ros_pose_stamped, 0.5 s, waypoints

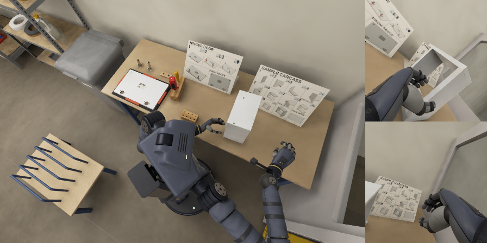R 499 -261 312, 60 31 -74, 78 -2 63, 21, tips 15 29 124, 21 65 125, 4 65 125, -13 66 122, -28 68 109. L 408 52 128, 47 -88 0, -87 -47 -13, 50, tips 15 -15 125, 21 -79 125, 4 -79 125, -12 -80 122, -28 -81 109. Base. Camera 32 -226 1282, 17 38 -91, 78 -61 -11
right_pose: {position: {x: 0.4986, y: -0.2612, z: 0.3124}, orientation: {x: 0.629, y: 0.688, z: 0.339, w: 0.127}}
right_gripper: {position: 0.0212}
right_thumb: {thumb_x: 0.0153, thumb_y: 0.0288, thumb_z: 0.1240}
right_index: {index_x: 0.0210, index_y: 0.0648, index_z: 0.1254}
right_middle: {middle_x: 0.0040, middle_y: 0.0652, middle_z: 0.1250}
right_ring: {ring_x: -0.0128, ring_y: 0.0656, ring_z: 0.1216}
right_little: {little_x: -0.0278, little_y: 0.0675, little_z: 0.1092}
left_pose: {position: {x: 0.4080, y: 0.0517, z: 0.1285}, orientation: {x: 0.581, y: -0.403, z: 0.630, w: 0.322}}
left_gripper: {position: 0.0496}
left_thumb: {thumb_x: 0.0150, thumb_y: -0.0145, thumb_z: 0.1246}
left_index: {index_x: 0.0210, index_y: -0.0792, index_z: 0.1250}
left_middle: {middle_x: 0.0039, middle_y: -0.0790, middle_z: 0.1251}
left_ring: {ring_x: -0.0121, ring_y: -0.0802, ring_z: 0.1216}
left_little: {little_x: -0.0279, little_y: -0.0814, little_z: 0.1092}
base: {forward: 0.0000, left: 0.0000, turn_left: 0.000}

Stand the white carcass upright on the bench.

right_pose: {position: {x: 0.4987, y: -0.2616, z: 0.3123}, orientation: {x: 0.629, y: 0.688, z: 0.339, w: 0.127}}
right_gripper: {position: 0.0216}
right_thumb: {thumb_x: 0.0155, thumb_y: 0.0288, thumb_z: 0.1240}
right_middle: {middle_x: 0.0040, middle_y: 0.0650, middle_z: 0.1252}
right_ring: {ring_x: -0.0128, ring_y: 0.0657, ring_z: 0.1217}
right_little: {little_x: -0.0277, little_y: 0.0677, little_z: 0.1091}
left_pose: {position: {x: 0.4462, y: -0.0220, z: 0.1271}, orientation: {x: 0.581, y: -0.403, z: 0.630, w: 0.322}}
left_thumb: {thumb_x: 0.0146, thumb_y: -0.0144, thumb_z: 0.1238}
left_middle: {middle_x: 0.0039, middle_y: -0.0792, middle_z: 0.1251}
left_ring: {ring_x: -0.0121, ring_y: -0.0804, ring_z: 0.1216}
left_little: {little_x: -0.0278, little_y: -0.0812, little_z: 0.1092}
base: {forward: -0.0002, left: 0.0000, turn_left: 0.000}
